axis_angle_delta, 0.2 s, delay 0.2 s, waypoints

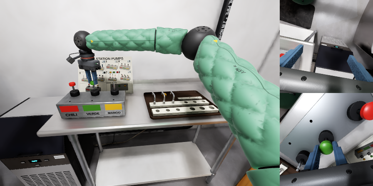R 754 200 1113, 0 0 -100, 51 86 0, 30. L 485 515 1200, 0 0 -100, 0 100 0, 110. Base. Head -6 27. Camera 152 -3 1342, 88 -10 -46, -10 -99 1

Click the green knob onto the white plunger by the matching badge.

right position: -0.1 0.0 0.7; rotation: 0.28 0.35 -0.89 0.6; gripper: 0.0
left position: -0.1 -0.1 0.1; rotation: 0.55 -0.83 -0.09 0.1
base: 0.0 0.1 0.1
head: 0.2 0.0
